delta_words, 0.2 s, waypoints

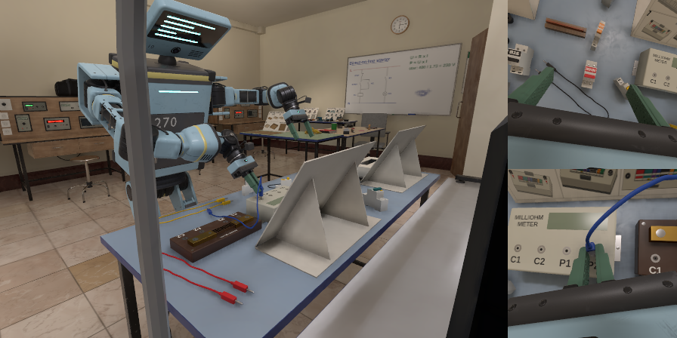R 12 294 903, 56 76 -32, -49 0 -87, 11. L 224 146 1219, 36 87 -34, -69 0 -72, 110. Base. Camera 390, 0 24 97, 100 1 0

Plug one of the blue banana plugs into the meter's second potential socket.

R left 1 down 8 tipaway 0 close 11 L right 0 B500500500
